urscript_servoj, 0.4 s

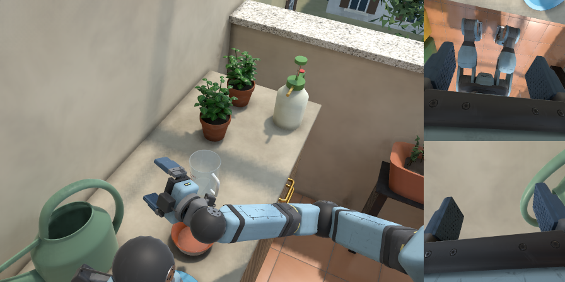R joints 43 32 -41 111 -25 -76 -5, 697 -272 292, 94 -34 -3, 11 39 -92, 94. L joints 90 18 -68 102 -85 112 -96, 510 33 366, 0 0 -100, 0 -100 0, 94. Torso joints 305. Camera 345 221 986, 30 -67 -68, -90 -44 5
servoj([0.7422, 0.5518, -0.7230, 1.9411, -0.4276, -1.3300, -0.0914]) # right
rq_move(0) # right
servoj([1.5739, 0.3219, -1.1846, 1.7787, -1.4845, 1.9493, -1.6675]) # left
rq_move(0) # left
set_torso([0.305])

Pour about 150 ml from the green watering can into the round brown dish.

servoj([0.8255, 0.3906, -0.8055, 1.7654, -0.5214, -1.3125, -0.0678]) # right
